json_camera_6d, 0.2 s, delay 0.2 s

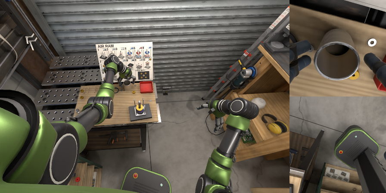R 350 120 735, 0 56 83, 47 73 -49, 126, tips 0 -75 146, 12 74 147, -12 74 147. L -135 -100 1021, 0 56 83, 98 -18 12, 74, tips 0 46 146, 12 -45 147, -12 -45 147. Base. Camera 859, 0 -56 -83
{"right": {"position": [0.350, 0.120, 0.735], "rotation": [0.884, -0.389, 0.260, 0.468, 0.734, -0.493], "gripper": 0.126, "thumb": [0.000, -0.075, 0.146], "index": [0.012, 0.074, 0.147], "middle": [-0.012, 0.074, 0.147]}, "left": {"position": [-0.135, -0.100, 1.021], "rotation": [-0.217, -0.811, 0.543, 0.976, -0.180, 0.122], "gripper": 0.074, "thumb": [0.000, 0.046, 0.146], "index": [0.012, -0.045, 0.147], "middle": [-0.012, -0.045, 0.147]}, "base": [0.000, 0.000, 0.000]}

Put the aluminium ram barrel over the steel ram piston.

{"right": {"position": [0.350, 0.121, 0.735], "rotation": [0.884, -0.388, 0.261, 0.468, 0.733, -0.493], "gripper": 0.126, "thumb": [0.000, -0.075, 0.146], "index": [0.012, 0.074, 0.147], "middle": [-0.012, 0.074, 0.147]}, "left": {"position": [-0.135, -0.100, 1.021], "rotation": [-0.217, -0.811, 0.543, 0.976, -0.180, 0.122], "gripper": 0.064, "thumb": [0.000, 0.041, 0.146], "index": [0.012, -0.040, 0.147], "middle": [-0.012, -0.040, 0.147]}, "base": [0.000, 0.000, 0.000]}
